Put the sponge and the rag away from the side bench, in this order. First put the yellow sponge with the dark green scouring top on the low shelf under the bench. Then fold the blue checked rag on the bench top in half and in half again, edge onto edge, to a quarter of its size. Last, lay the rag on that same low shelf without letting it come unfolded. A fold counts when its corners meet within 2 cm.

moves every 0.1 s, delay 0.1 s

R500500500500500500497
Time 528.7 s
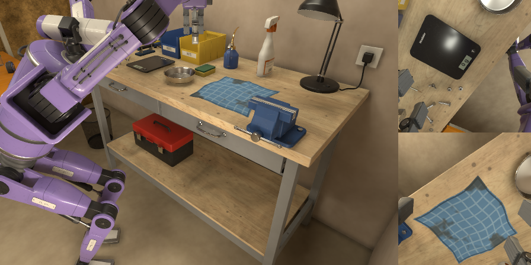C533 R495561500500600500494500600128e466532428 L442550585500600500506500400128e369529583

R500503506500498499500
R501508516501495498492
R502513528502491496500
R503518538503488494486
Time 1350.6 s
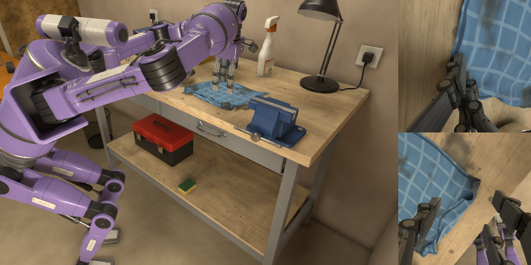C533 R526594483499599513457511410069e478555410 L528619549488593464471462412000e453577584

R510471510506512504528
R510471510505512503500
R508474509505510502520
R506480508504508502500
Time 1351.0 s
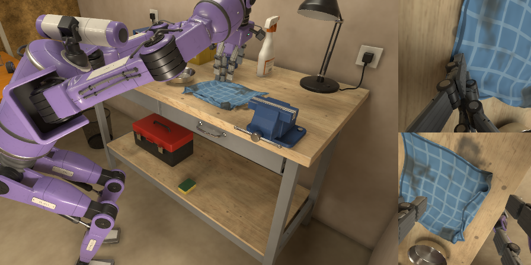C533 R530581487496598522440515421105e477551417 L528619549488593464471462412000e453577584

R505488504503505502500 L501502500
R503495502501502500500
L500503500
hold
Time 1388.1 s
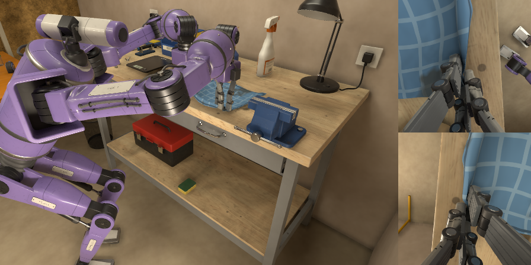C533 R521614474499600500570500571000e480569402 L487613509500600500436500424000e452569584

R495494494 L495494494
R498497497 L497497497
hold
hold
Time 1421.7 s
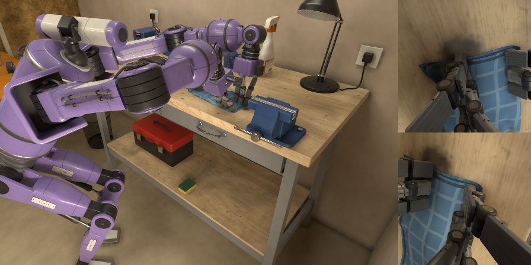C533 R526619481530590532437544436000e470559385 L542619493488598487432482429000e477572540

L512501510505500496500
L512501509505500496500
L511501509504500496500
L511500510504500496500
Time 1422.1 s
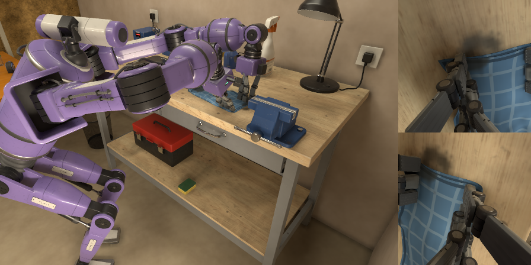C533 R526619481530590532437544436000e470559385 L547618496494600494431491428000e477571538

L511500510505500496500
L511500508505500496500
L509500506503500497500
L506500505502500497500
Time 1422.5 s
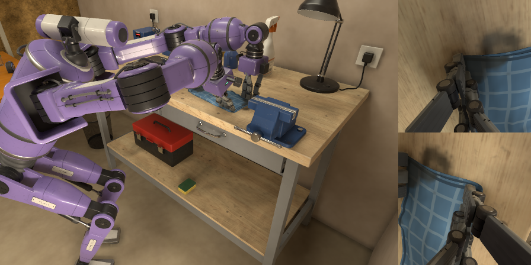C533 R526619481530590532437544436000e470559385 L551618501500600501430500428000e477570536

L504500503
hold
hold
hold
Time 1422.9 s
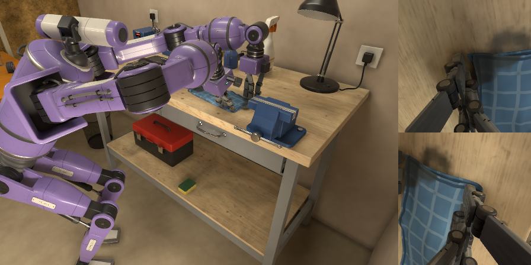C533 R526619481530590532437544436000e470559385 L553618502502600502430503428000e477570537

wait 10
L501494500
L500487500500500500510
L498480500500500500507
L495477501499499500523
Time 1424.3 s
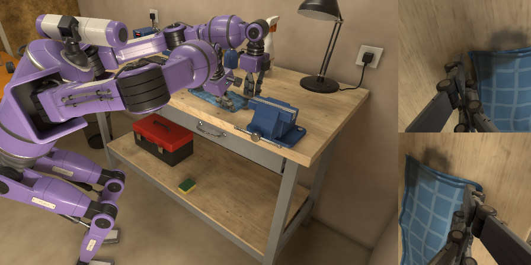C533 R526619481530590532437544436000e470559385 L553615502502600502430503428000e477569536

L491478501497499500500
L488481502496498500537
L486484502495498501500
L484484502494498501540
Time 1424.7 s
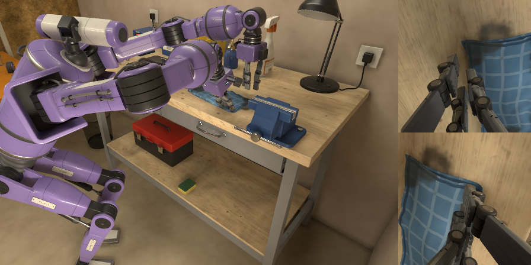C533 R526619481530590532437544436000e470559385 L549605502503600499432501427009e475565540

L484484502495497500536
L484484502495497500527e491491520
L487487502496498501500
L491491502497499501500
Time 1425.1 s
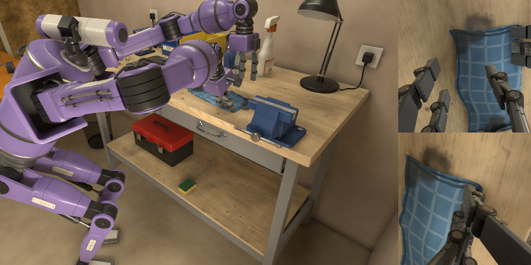C533 R526619481530590532437544436000e470559385 L542598503503600491435496424068e471562550

L496496500
L499499500499500501500
hold
hold
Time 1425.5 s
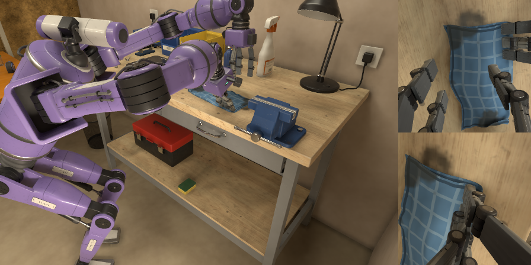C533 R526619481530590532437544436000e470559385 L539595504503599488436493424070e469561553

hold
hold
L502502500
hold
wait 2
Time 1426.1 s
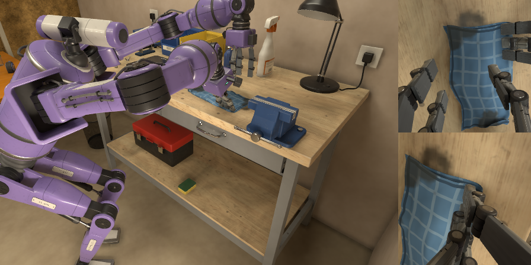C533 R526619481530590532437544436000e470559385 L539595503502599488435492424070e470561553

R500499500 L502501499500496500500
R500491500 L502501497501491500496
R499481499 L502502496502487501500
R496474497501501501519 L502501496502484502492
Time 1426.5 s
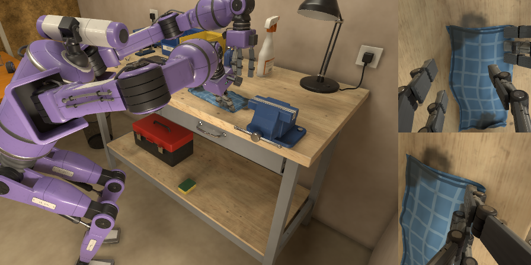C533 R526617481529590532437544436000e470559385 L540596503503599489441493420070e470561552

R488472492502503503500 L503501495502482502500
R480472486502504504537e486487486 L503502495502482501489
R476473482502504505500e482487481 L503503495502483501500
R474474481503505506540 L502502495502483502497
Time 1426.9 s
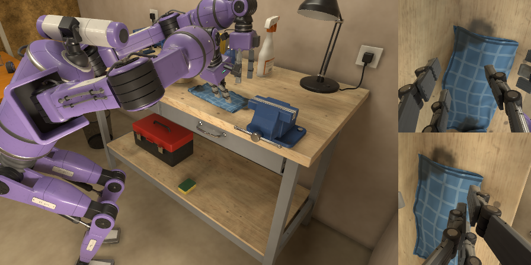C533 R521605477528590533433543439005e466554381 L541596501503600493464494407059e471560548

R473475481503505506531 L503503494502483502500
R474475481503505506531 L503503494502483501497
R473475482503506506500 L502504495502483501500
R473474482503505506528e486503483 L503504495502482501497
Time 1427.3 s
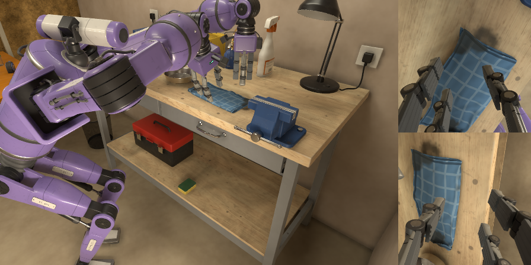C533 R509594469523591536425540447064e457551372 L542598498502600496490496401053e472560544

R473474481503505506500 L503505494502482501500
R475476481502505506520 L503507493501483501500
R479480485502504505500 L502507494501483501500e502501492
R484485490502503504500e493504492 L502508494501483501495e502499492
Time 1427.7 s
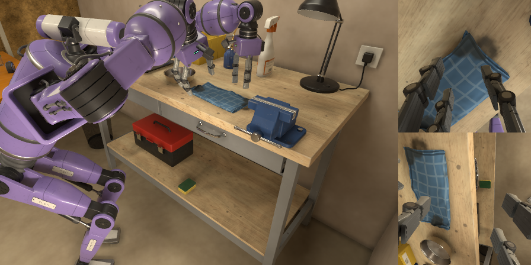C533 R497582460519591538418536455099e450551365 L543600496500600499517499402050e474561539

R492492494e499505496 L503509493500482500500
L503511492500482500500
L502512492500483500500
L502512492500483500495
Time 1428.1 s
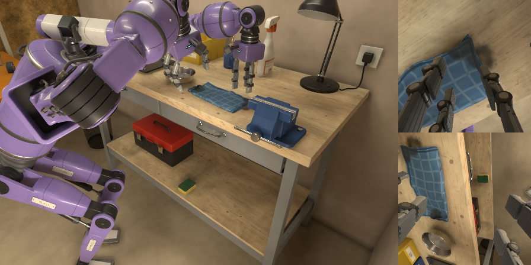C533 R493578457517590539416534458102e448552362 L544604493500600500544500410045e475561536

R500500500 L502512492500483500500
L503513492500483500500
L502514494500488500500
L501514497500493500500
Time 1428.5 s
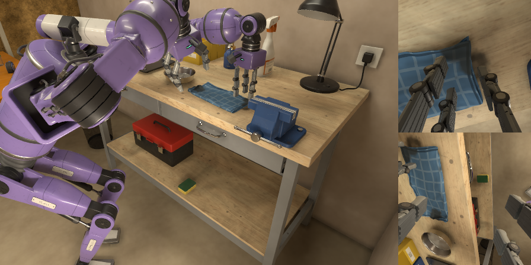C533 R493578457517591539416534458102e448552362 L545609489500600500566500425040e476564534

L500513499
L500512500
L500511500
L500508500
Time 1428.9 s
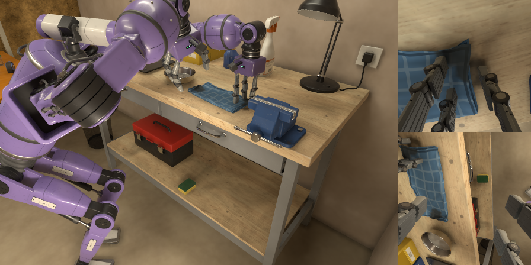C533 R493578457517591539416534458102e448552362 L545615488500600500570500429040e477567535

hold
L500501500
hold
R500500500
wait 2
L500501500502500502500
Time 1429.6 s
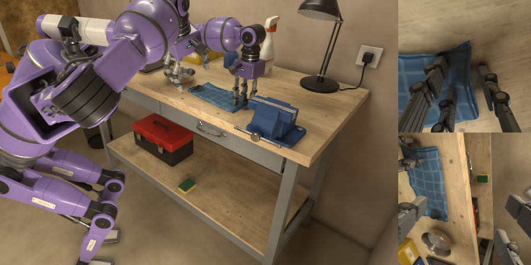C533 R493578457517591539416534458102e448552362 L545617488500600500570500429040e477568535

L501502500503500503500
L501502499502500502500
L500502500500500501495
L499502501
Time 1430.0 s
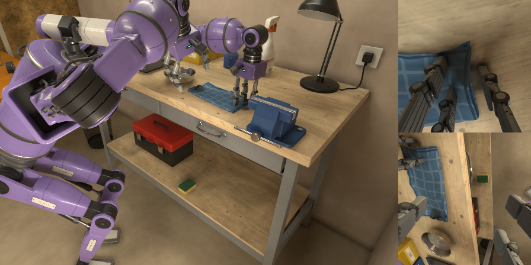C533 R493578457517591539416534458102e448552362 L546617488497600503570505429040e477568531

L498502502500500500490
L498502502
L498503502500500500487
L498503502
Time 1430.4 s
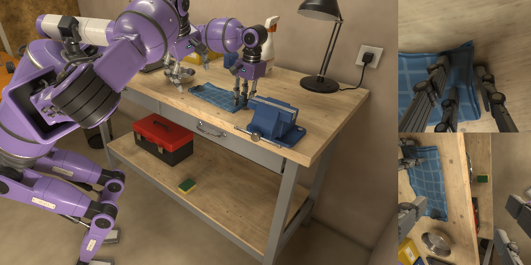C533 R493578457517590539416534458102e448552362 L545617489497600503570504429030e477568532

L498502502500500501493
L498502502
L498502502499500500495
L498503502
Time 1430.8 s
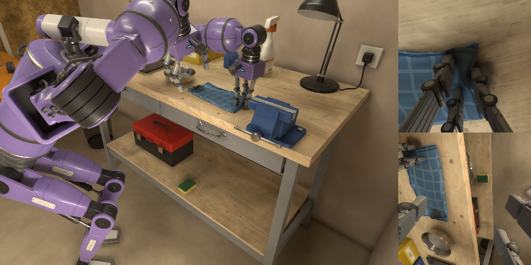C533 R493578457517590539416534458102e448552362 L544618489496600504570505429018e477568533

L498503502499500500495
L498503502
L498503502500500500495
L497504503500500501495
